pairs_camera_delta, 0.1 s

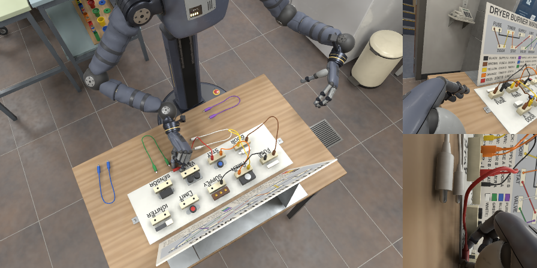R -93 130 1195, -29 93 21, 84 35 -41, 8, tips 15 30 124, 16 63 126, 6 43 74, -10 40 66, -21 39 60. L 422 -165 1183, -74 52 43, -27 -81 53, 96, tips 15 12 123, 21 -106 124, 4 -106 125, -13 -107 122, -28 -104 102. Camera 1131, -4 -46 -89

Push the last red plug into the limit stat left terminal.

R: position x=+0 y=+1 z=+0 rotation rx=-0.1 ry=-1.6 rz=-3.1 grip=+2 thumb thumb_x=+0 thumb_y=-2 thumb_z=+0 index index_x=-1 index_y=+2 index_z=-1 middle middle_x=+0 middle_y=+0 middle_z=+0 ring ring_x=+0 ring_y=+0 ring_z=+0 little little_x=+0 little_y=+0 little_z=+0 | L: position x=+0 y=+0 z=+0
